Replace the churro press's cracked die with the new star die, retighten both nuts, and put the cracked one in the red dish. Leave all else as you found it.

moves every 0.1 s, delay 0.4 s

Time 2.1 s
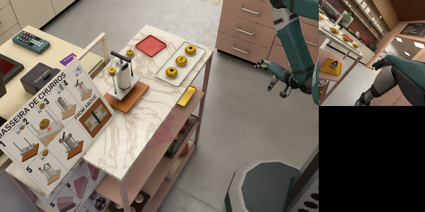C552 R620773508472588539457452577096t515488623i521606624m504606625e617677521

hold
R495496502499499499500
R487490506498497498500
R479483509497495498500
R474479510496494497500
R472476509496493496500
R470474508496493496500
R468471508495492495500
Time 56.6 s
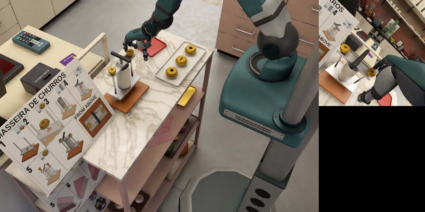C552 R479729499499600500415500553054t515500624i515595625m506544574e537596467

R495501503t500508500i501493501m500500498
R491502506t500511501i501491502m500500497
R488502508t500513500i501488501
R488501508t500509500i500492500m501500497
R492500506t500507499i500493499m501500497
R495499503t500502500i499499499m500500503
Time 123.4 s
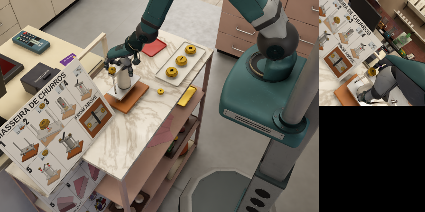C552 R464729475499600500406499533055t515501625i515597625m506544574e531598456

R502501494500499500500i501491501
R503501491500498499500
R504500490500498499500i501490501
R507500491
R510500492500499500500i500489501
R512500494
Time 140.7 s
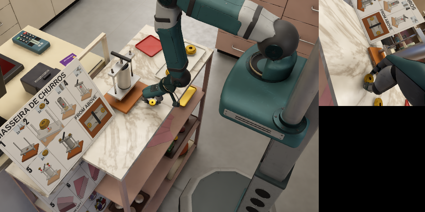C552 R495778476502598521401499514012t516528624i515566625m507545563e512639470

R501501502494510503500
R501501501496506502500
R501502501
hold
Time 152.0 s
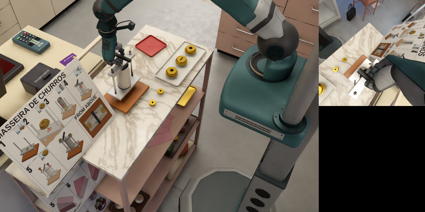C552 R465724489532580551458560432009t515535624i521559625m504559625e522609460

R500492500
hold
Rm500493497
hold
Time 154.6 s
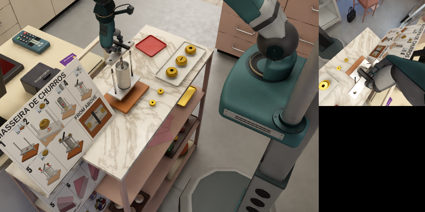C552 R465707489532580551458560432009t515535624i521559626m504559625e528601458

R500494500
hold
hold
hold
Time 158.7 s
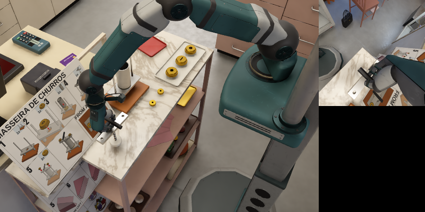C552 R460742423532580551458560432008t516535624i522559626m504559625e513618426

hold
R501501500
R501504500
R500505500
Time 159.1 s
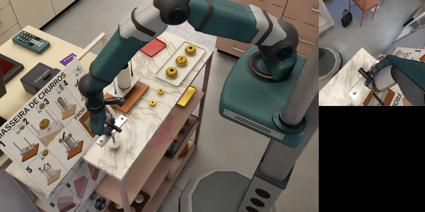C552 R459744422532580551458560432008t516535624i520559626m504559625e512621426

R500504500
R500503500
R500503500
R500502500
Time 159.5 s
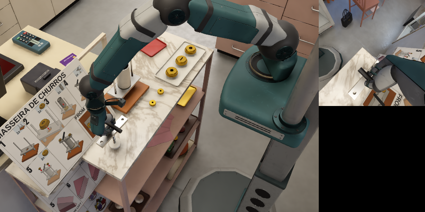C552 R459746422532580551458560432008t516535624i520559626m504559625e511621426

R501503500
hold
Rt501520493i500486494m501495498
hold
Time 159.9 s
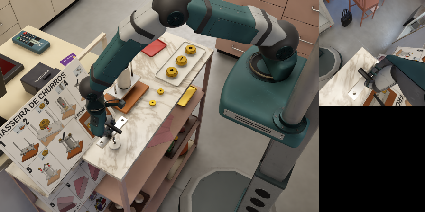C552 R459747422532580551457560432008t516534624i520558626m504558624e511623426

hold
R499500502
R498501504t500516495i499491497m500497499
Rt500505499i500497499m500499500
Rt500499500i500501500m500501500
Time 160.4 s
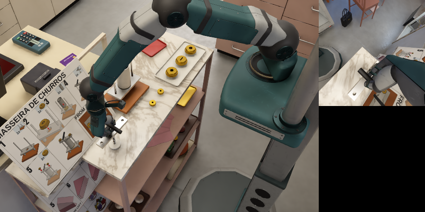C552 R459748422532580551457560432008t516534624i521556625m504557624e511623425

Rt500497500i500503500m500503500
Rt500495500i500505500m500505500
Rt500488499i500516500m500515500
Rt500487499i500513500m500514501
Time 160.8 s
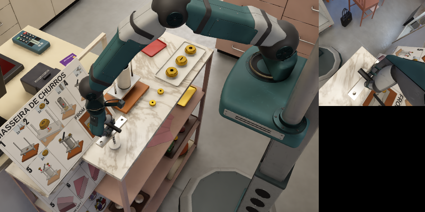C552 R458748423532580551457560432009t515533625i521557625m504557624e510623426

Rt500493499m500509501
Rt500499500
hold
R500499500t500501500i500501500m500501500
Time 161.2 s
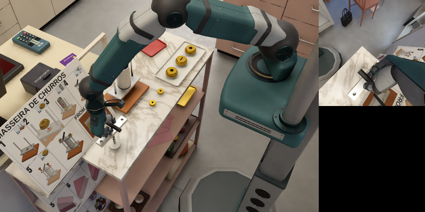C552 R459748423532580551457560432021t515527625i521563625m504563624e510624426

R499497499
R499495497
R497492495
R496489494
R495487492
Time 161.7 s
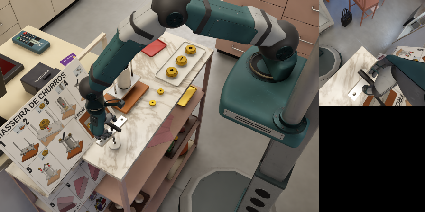C552 R459748423532580551458560432036t515521624i521572625m504572625e510623426

R495487492
R497491494
R499496498
hold
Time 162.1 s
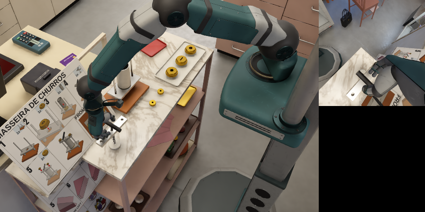C552 R457745421532580551457560432037t515521624i521573625m504573625e511622425

hold
hold
R501494501500501501500t500499500i500501500m500501500
R502487501500503502500t500497500i500503500m500502500
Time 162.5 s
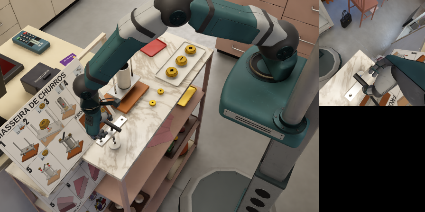C552 R456741419532580551458560432037t515521624i521573625m504573625e512621424

R502482503500504502500m500502500
R503481504500504502500t500497500i500503500m500503500
R502481505499504503500
R503481505499505503500t500497500i500503500m500503500
R504482507499506503500
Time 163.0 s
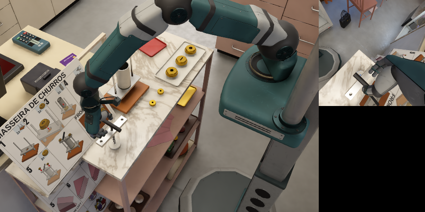C552 R456739419532581550455559433039t515520624i521574625m504574625e513619425

R505483509499507503500t500497500i500503500m500503500
R505485511499508504500
R505485513499509505500t500496500i500503500m500503500
R505485516499511505500
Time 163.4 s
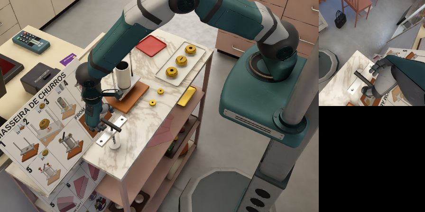C552 R457731421531582547449557435045t515517624i521577625m504577625e517612426

R506485519498513505500t500496500i500503500m500503500
R507486522498514506500
R508486525498515506500t500497500i500504500m500504500
R508487528498516506500
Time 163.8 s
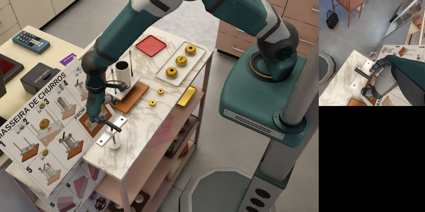C552 R459725425531585543439553441051t515514624i521580625m504580625e522604429

R508488530498517507500t500497500i500504500m500504500
R508488532498518507500
R508489533497518507500t500496500i500503500m500503500
R508491534497518507500
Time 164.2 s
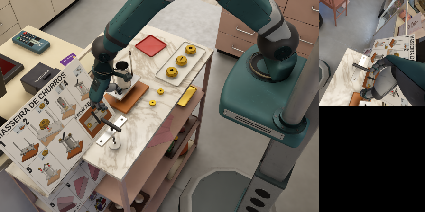C552 R462719433532588534424545453058t515510624i521583625m504583625e528597434

R508493534498518507500t500497500i500502500m500503500
R507495534498517507500m500502500
R506497533498516507500t500497500i500502500m500502500
R505499532498516507500i500502500
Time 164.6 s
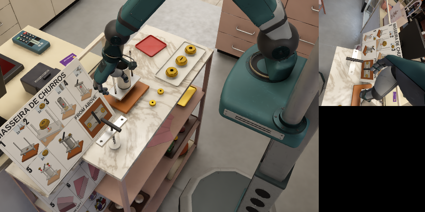C552 R465714445530593523411536472065t515507624i521587625m504587625e535591440

R504500533498516508500t500497500i500503500m500502500
R502501534498516508500m500502500
R501502534498515507500i500502500m500502500
R500502533498514507500m500502500
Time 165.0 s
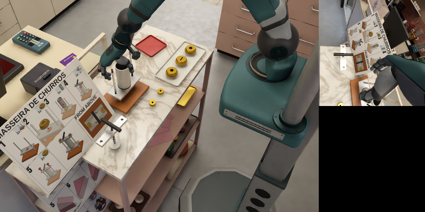C552 R468712457525596513404526494070t515504624i521589625m504590625e539588445

R499502531499513507500t500498500i500502500m500502500
R499502529499512506500
R499502526499510506500
R499503522499509505500m500501500
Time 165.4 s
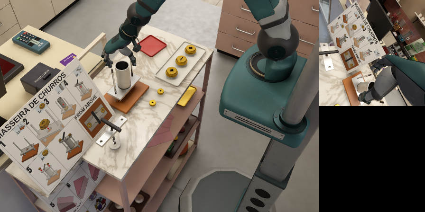C552 R468713470517598505403516516075t515502624i521592625m504592625e541588450

R499504518500507505500t501499500i500501500m500501500
R498506515500505504500
R498508512500504503500t500499500m500501500
R498513509500503503500
